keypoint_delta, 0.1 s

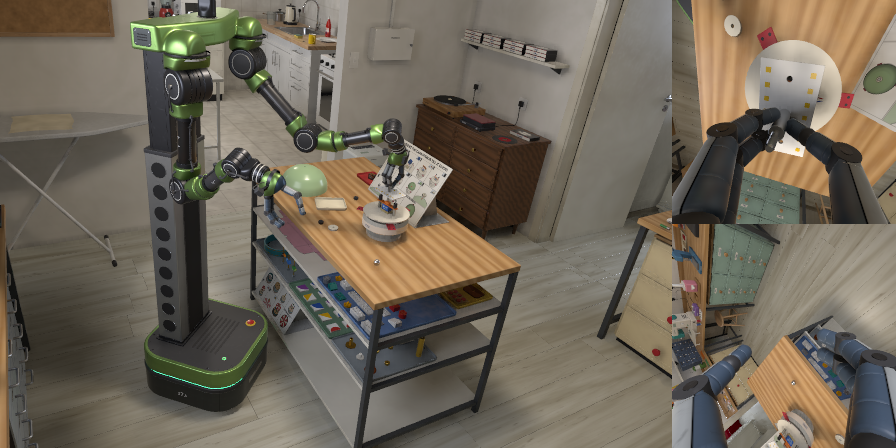R -75 767 1480, 56 78 -29, -75 62 22, 72, tips 0 -45 145, 12 44 147, -12 44 147. L 302 864 2020, -11 99 -8, 80 14 59, 2, tips 0 10 144, 12 -12 147, -12 -6 145. Base. Camera 1093, 4 47 88, 100 -9 0

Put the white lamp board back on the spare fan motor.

R500500500503497499496503501t500500500i500500500m500500500 L500501500497499497504501503t500487494i500518492m500505498 B500500500
